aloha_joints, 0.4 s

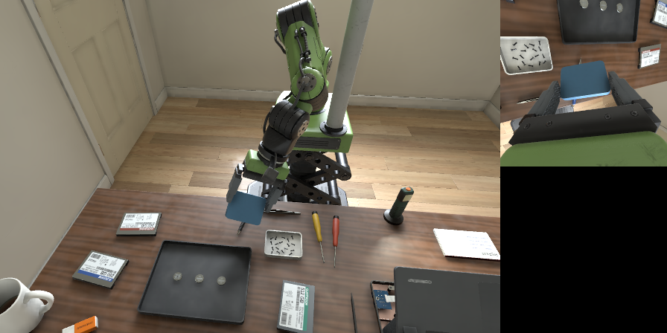R joints -69 49 30 82 47 26 136, 184 515 91, 35 24 -91, 92 10 38, 89. Torso joints 100. Camera 133 971 623, 8 -73 -68, -99 -10 -1
[-1.209, 0.847, 0.516, 1.423, 0.823, 0.448, 2.377, 0.95, 0.100]

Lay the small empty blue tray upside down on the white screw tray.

[-1.030, 0.804, 0.682, 1.728, 0.608, 0.054, 2.625, 0.86, 0.100]
